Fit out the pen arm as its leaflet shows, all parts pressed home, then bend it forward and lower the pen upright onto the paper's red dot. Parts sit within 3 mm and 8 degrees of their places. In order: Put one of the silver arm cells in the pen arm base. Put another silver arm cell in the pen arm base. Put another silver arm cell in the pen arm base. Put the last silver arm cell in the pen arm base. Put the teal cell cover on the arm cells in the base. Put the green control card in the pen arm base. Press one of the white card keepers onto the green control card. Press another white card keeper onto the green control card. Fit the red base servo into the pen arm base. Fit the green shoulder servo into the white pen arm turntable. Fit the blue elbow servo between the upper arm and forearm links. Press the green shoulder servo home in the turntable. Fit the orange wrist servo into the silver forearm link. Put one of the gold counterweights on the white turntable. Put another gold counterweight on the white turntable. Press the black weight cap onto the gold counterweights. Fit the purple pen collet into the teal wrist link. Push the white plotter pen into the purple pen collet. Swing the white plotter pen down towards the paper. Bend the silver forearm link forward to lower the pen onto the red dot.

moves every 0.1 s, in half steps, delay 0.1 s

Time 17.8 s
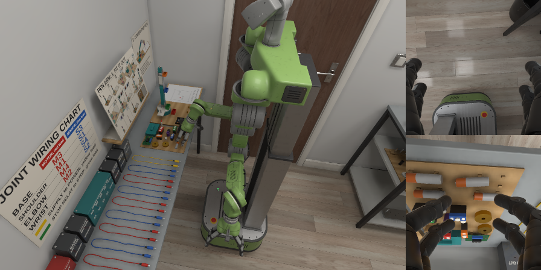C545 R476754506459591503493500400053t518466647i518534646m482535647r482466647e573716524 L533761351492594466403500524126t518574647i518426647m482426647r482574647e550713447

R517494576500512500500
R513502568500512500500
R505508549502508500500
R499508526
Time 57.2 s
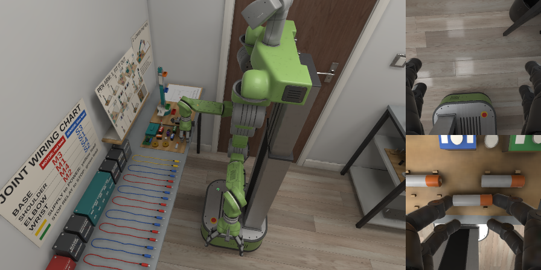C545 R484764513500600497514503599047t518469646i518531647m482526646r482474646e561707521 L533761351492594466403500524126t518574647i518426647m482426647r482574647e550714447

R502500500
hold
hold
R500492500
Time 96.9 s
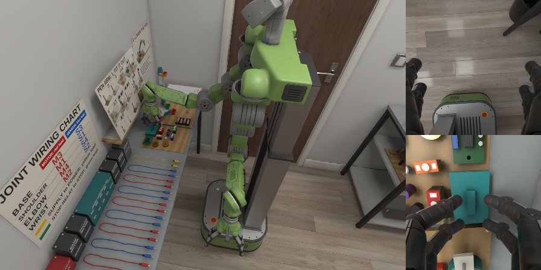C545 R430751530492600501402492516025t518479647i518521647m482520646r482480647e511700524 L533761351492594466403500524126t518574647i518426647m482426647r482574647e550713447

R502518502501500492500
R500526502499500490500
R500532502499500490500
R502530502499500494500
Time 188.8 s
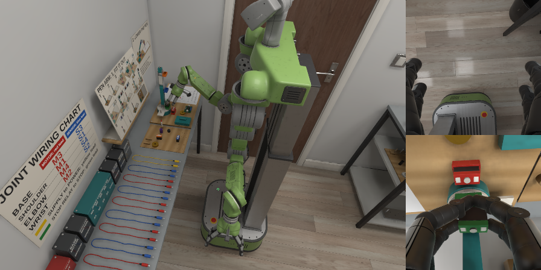C545 R456744575457590502484494401000t518495645i518505646m482524646r482475646e544711533 L533761351492594466403500524126t518574647i518426647m482426647r482574647e550716447

R502502502
hold
hold
hold
hold
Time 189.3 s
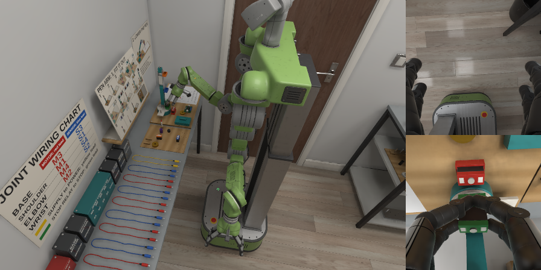C545 R456745575456590502484495401000t518495645i518505646m482524646r482475646e544711533 L533761351492594466403500524126t518574647i518426647m482426647r482574647e550716447

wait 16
R500500500
R500506498500502500500
R502510498502502500500
R502508498
R502504500
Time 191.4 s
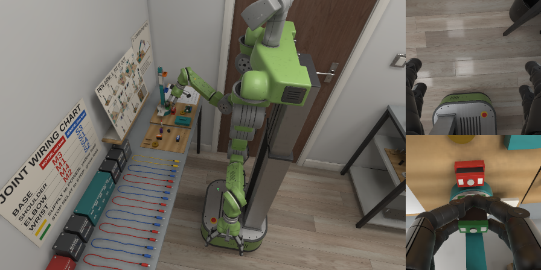C545 R455746575456590503483495402000t518495645i518505646m482524646r482475646e545711532 L533761351492594466403500524126t518574647i518426647m482426647r482574647e550716447

R504502500
R504502502
R502500502502500496500
R500500500503500490500
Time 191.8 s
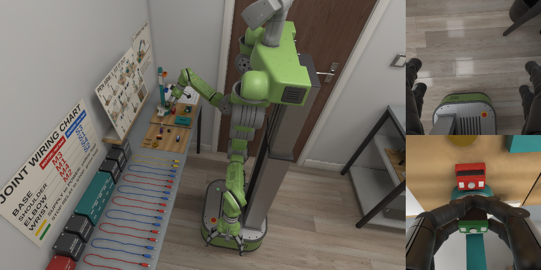C545 R456747575456590504483496402000t518495645i518505646m482524646r482475646e545712532 L533761351492594466403500524126t518574647i518426647m482426647r482574647e550716447

R496502498506500484500
R494506497506500484500
R496508498503500490500
R500510498
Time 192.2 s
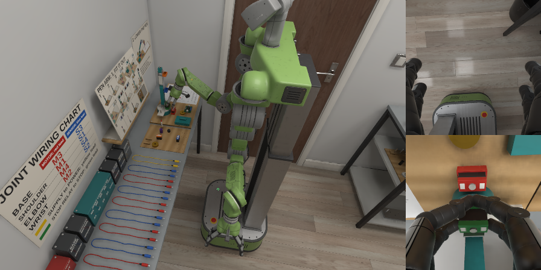C545 R455748575463593506483500401000t518495645i518505646m482524646r482475646e541710533 L533761351492594466403500524126t518574647i518426647m482426647r482574647e550716447

R502510498
R502510498500500500500m500465484
R502510498
hold
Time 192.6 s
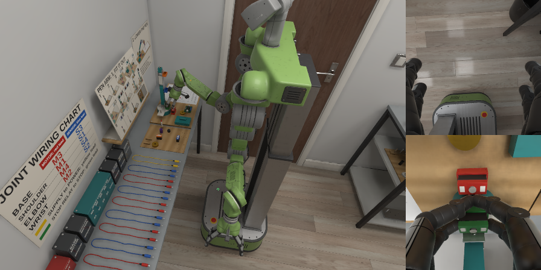C545 R455750575466594507483501401000t518495645i518505646m482524646r482475646e541710533 L533761351492594466403500524126t518574647i518426647m482426647r482574647e550716447

hold
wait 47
R500504500
R500502500
Rt500509493i500482488m500474490r500527490
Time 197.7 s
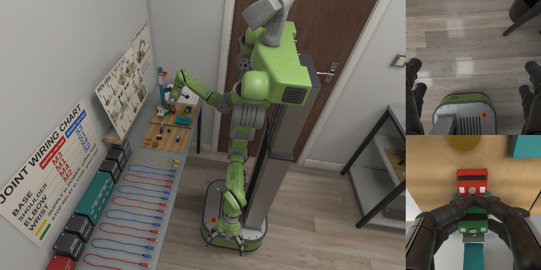C545 R455750575465594507483501401000t518495645i518505646m482524646r482475646e541710533 L533761351492594466403500524126t518574647i518426647m482426647r482574647e550716447

Rt500489500i500506498m500492498r500509497
Rt500480501i500524501m500505500r500496500
Rt500480502i500526502m500507500r500494500
Rt500483502m500507501
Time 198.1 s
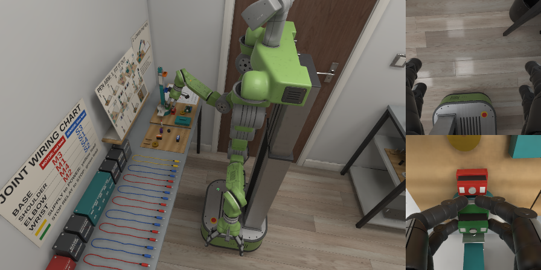C545 R455750575466594507483501401018t518482645i518516645m482526646r482472646e541710533 L533761351492594466403500524126t518574647i518426647m482426647r482574647e550716447

Ri500510501r500496501
Rm500502500r500499500
hold
Rm500499500r500501500
hold
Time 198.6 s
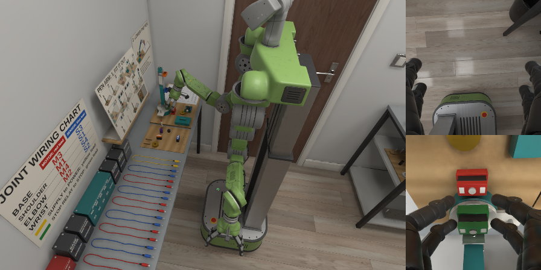C545 R455751575466594507483501401044t518470647i518530647m482532646r482469646e541710533 L533761351492594466403501524126t518574647i518426647m482426647r482574647e550716447

hold
R502496498
R502482498
R505468490
R516470461
R525482430t500501500i500498500m500498500r500502500
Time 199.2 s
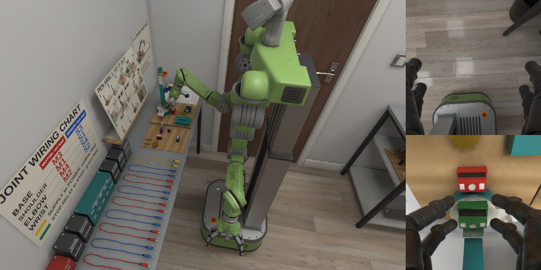C545 R455747575466594507483501401045t518470647i518530647m482531647r482469647e540710533 L533761351492594466403501524126t518574647i518426647m482426647r482574647e550716447

R533496409t500504499i500494499m500494499r500506499
R536508395498498502500t500507499i500490498m500490498r500520497
R536514395t500508498i500489497m500489497r500514497
R538516397t500498501i500503501m500503501r500498501
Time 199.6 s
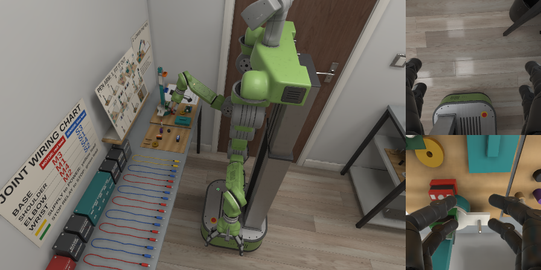C545 R461746558465593507483501401036t518473646i518526646m482526646r482473646e550712526 L533761351492594466403501524126t518574647i518426647m482426647r482574647e550716447

R538516399
R538518401498498502500i500508502
R538518401r500497500
R538518401
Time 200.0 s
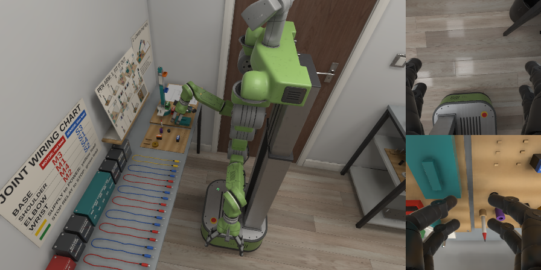C545 R468749536464593507484501401040t518472647i518527647m482528647r482472647e563714521 L533761351492594466403501524126t518574647i518426647m482426647r482574647e550716447

R536516403498498502500
R533516411
R525514432
R516512455
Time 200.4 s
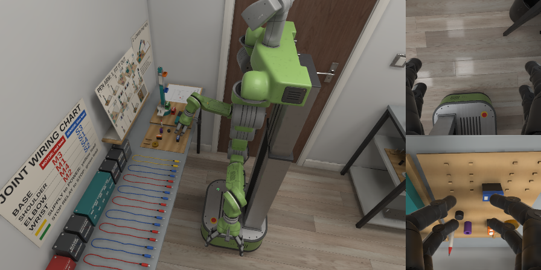C545 R475752516463593507484501401041t518471647i518529647m482529647r482471646e572714522 L533761351492594466403500524126t518574647i518426647m482426647r482574647e550716447

R508506477
hold
hold
R500500500
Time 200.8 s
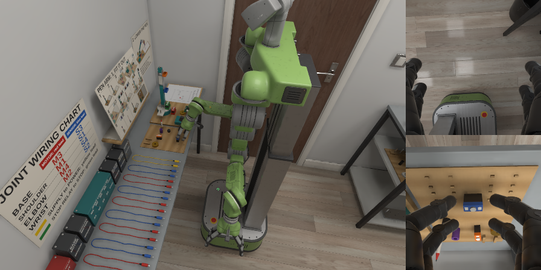C545 R477754510463593506484500401041t518471647i518529647m482529647r482471646e573714523 L533761351492594466403500524126t518574647i518426647m482426647r482574647e550716447

R500502500
R500518500
R500532502
R500540502
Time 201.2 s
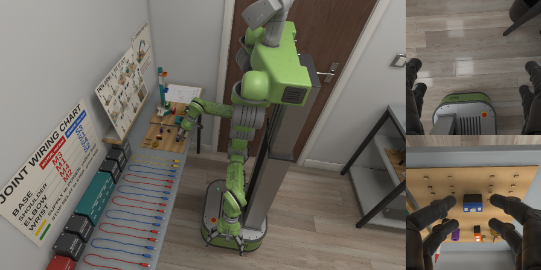C545 R477755510463593506484500401041t518471647i518529647m482529647r482471646e573714523 L533761351492594466403500524126t518574647i518426647m482426647r482574647e550716447

R500536502t500504500i500497500m500497500r500503500
R502526500t500506500i500495500m500495500r500505500
R502512500i500495500m500494500
Rt500506500i500495500m500494500r500505500
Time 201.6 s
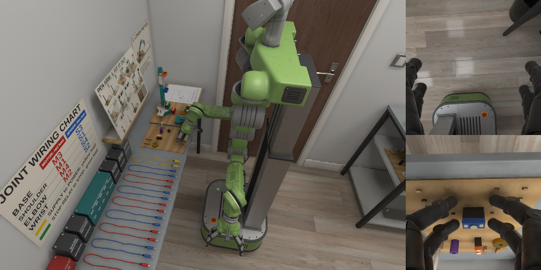C545 R477763510463593506484500401036t518475647i518527647m482527647r482473646e574715524 L533761351492594466403500524126t518574647i518426647m482426647r482574647e550716447

Rt500506500i500495500m500494500r500505500
Rt500506500i500495500m500494500r500505500
Rt500506500i500495500m500499500r500499500
Rt500506500i500495500m500500499r500499500
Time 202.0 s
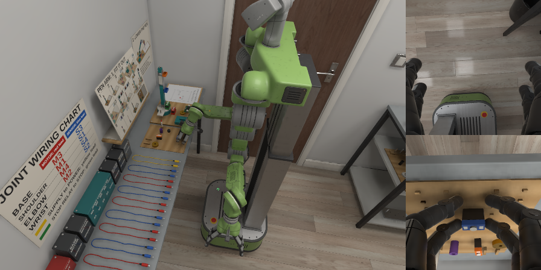C545 R477763510463593506485500401026t518481647i518522647m482522647r482477647e574715524 L533761351492594466403500524126t518574647i518426647m482426647r482574647e550716447

Rt500506500i500495500
Rt500506500i500495500
Rt500506500i500495500
Rt501506500i500495500
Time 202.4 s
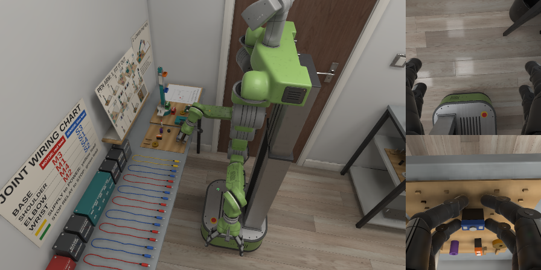C545 R477763510463593506485500401012t518488647i518516647m482523647r482476647e574715524 L533761351492594466403500524126t518574647i518426647m482426647r482574647e550716447

Rt501506500i500495500
Ri500495500
Ri500495500
Ri500495500
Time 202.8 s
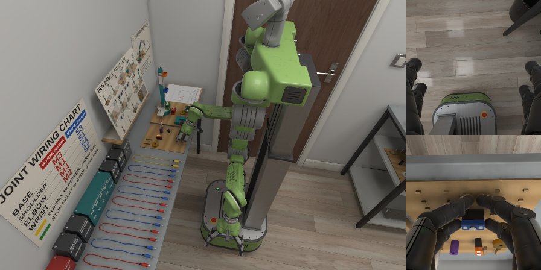C545 R477763510463593506485500401000t518495647i518511647m482523647r482476647e574715524 L533761351492594466403500524126t518574647i518426647m482426647r482574647e550716447

Ri500494500
Rt500510495i500488494m500487496r500514496
Rt500519489i500476485m500474489r500527489
Rt500526484i500467477m500465482r500536482
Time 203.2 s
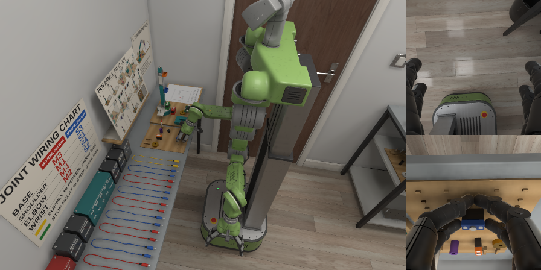C545 R477763510463593506485500401000t519495648i518508648m482522647r482476647e574715524 L533761351492594466403500524126t518574647i518426647m482426647r482574647e550716447

Rt500522487i500471482m500469486r500531486
Rt500522486i500470480m500468484r500533484
Rt500521487i500471482m500470486r500531486
R500500500t500516491i500477487m500476490r500524490
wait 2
R500492502
R500482502
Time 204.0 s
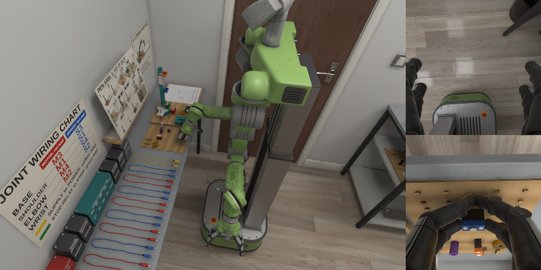C545 R477763510463593506485500401000t518497646i518507646m482520646r482478646e574715524 L533761351492594466403500524126t518574647i518426647m482426647r482574647e550716447

R500470504t500518490i500475485m500474489r500526489
R499460510t500520488i500472483m500471487r500529487
R502508498t500521488i500471482m500469486r500531486
hold
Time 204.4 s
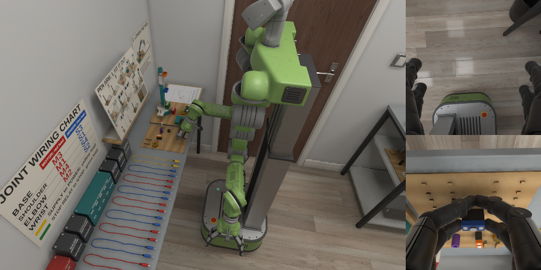C545 R477757511463593506485500401000t518497646i518507646m482520646r482478646e573715523 L533761351492594466403500524126t518574647i518426647m482426647r482574647e550716447

hold
Rm500470486
hold
R500494502t500523486i500468479m500467484r500534484
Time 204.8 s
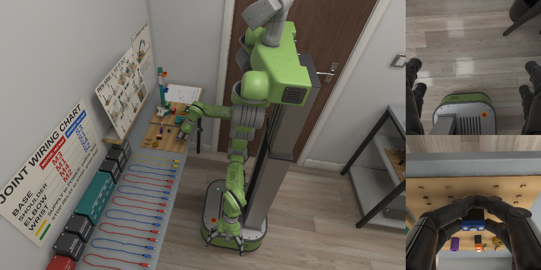C545 R477761510463593506485500401000t518497646i518507646m482520646r482479646e574715524 L533761351492594466403500524126t518574647i518426647m482426647r482574647e550716447

R499480506
R498462516
R494444540500500502500
R490434565500500504500
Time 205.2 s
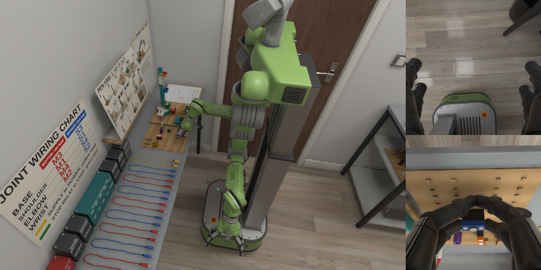C545 R476755513463593505485500401000t518498646i518507646m482520646r482479646e573715523 L533761351492594466403500524126t518574647i518426647m482426647r482574647e550716447

R486430581500500504500
R485430587500502504500
R485430589500502504500
R485430589500500504500
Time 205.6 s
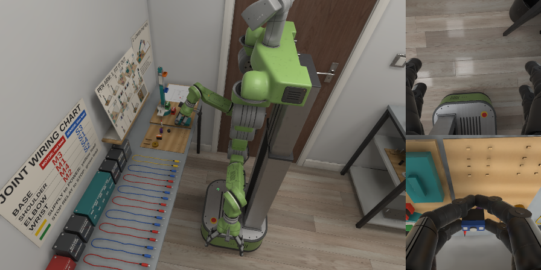C545 R474743527460592505485498401000t518498646i518507646m482520646r482479646e571713520 L533761351492594466403500524126t518574647i518426647m482426647r482574647e550716447

R485430587500500504500
R485430587500502504500
R481432589500502504500
R473436590500502504500
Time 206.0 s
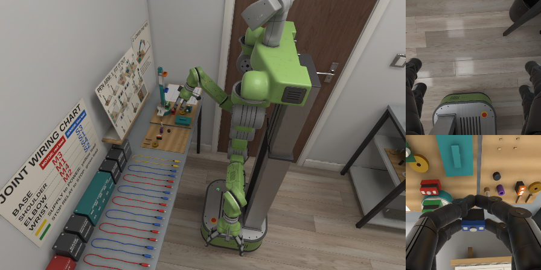C545 R471726548457590503484496401000t518498646i518507646m482520646r482479646e561710521 L533761351492594466403500524126t518574647i518426647m482426647r482574647e550716447

R463442589499502506500
R453448588501500506500
R446458581499500506500
R447468571499502506500
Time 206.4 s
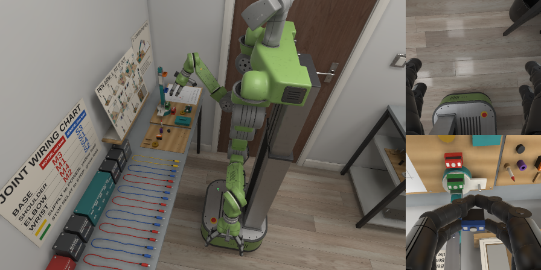C545 R463715566454589503484495401000t518498646i518507646m482520646r482479646e546705530 L533761351492594466403500524126t518574647i518426647m482426647r482574647e550716447

R459486550
R477498528
R491502509502500502500
hold
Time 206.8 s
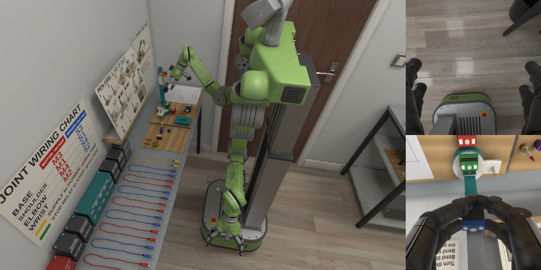C545 R455713576452588502484494402000t518498646i518507646m482520646r482479646e537702538 L533761352492594466403501524126t518574647i518426647m482426647r482574647e550716447

hold
hold
hold
hold
hold
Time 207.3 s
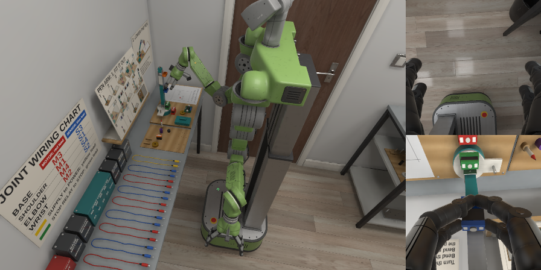C545 R455713576452587503484494401000t518498646i518507646m482520646r482479646e537702538 L533761351492594466403501524126t518574647i518426647m482426647r482574647e550716447

R504498498
hold
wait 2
R502500498
R500506498
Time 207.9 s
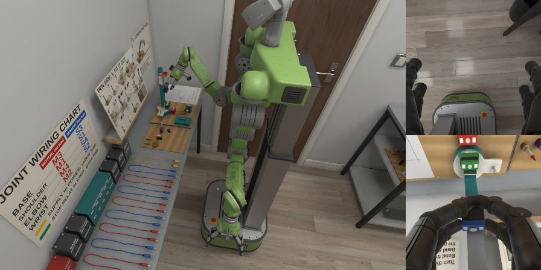C545 R455713576452587503484494401000t518498646i518507646m482520646r482479646e537702538 L533761351492594466403500524126t518574647i518426647m482426647r482574647e550716447

R500508498500500498500
R500508498
R502506498
hold
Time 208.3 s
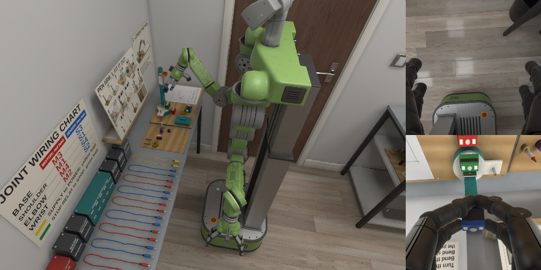C545 R455714575452588503484494401000t518498646i518507646m482520646r482479646e537702538 L533761351492594466403500524126t518574647i518426647m482426647r482574647e550716447

R504500502
R504500502503500494500
R500502500505500488500
R496504498506500484500
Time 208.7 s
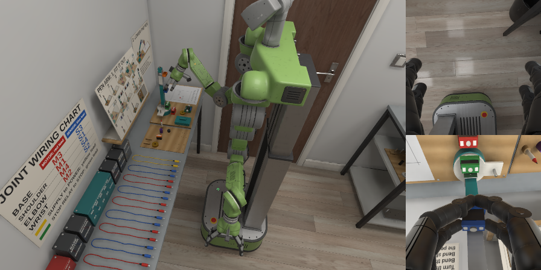C545 R455715576454589503484495401000t518498646i518507646m482520646r482479646e537702538 L533761351492594466403500524126t518574647i518426647m482426647r482574647e550716447

R494504497506500482500
R498504498503500486500
R500506498
R502508498
